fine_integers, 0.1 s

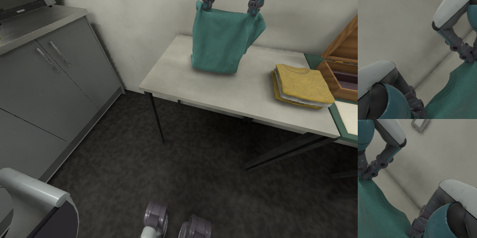R 868 -71 273, 10 0 -99, 93 36 10, 0, tips 21 48 153, 30 62 155, 6 60 153. L 868 98 276, 9 0 -100, -94 34 -9, 0, tips 21 -51 154, 32 -60 154, 6 -65 155. Base. Head 17 57. Camera 246 21 412, 52 16 -84, 29 -96 0
86849,-7120,27332,17230,25219,902,0,2108,4822,15336,2976,6159,15455,587,5999,15329,86829,9775,27578,-17683,25083,-836,0,2100,-5074,15400,3155,-6023,15425,636,-6513,15528,0,0,0,2968,9918

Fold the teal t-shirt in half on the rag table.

86847,-7119,27330,17231,25217,900,0,2584,8067,13921,2840,3979,14473,683,5218,14891,86867,9793,27547,-17637,25022,-871,0,2549,-8516,13839,2794,-4066,14487,697,-5266,14835,-2,-6,2,2968,9918
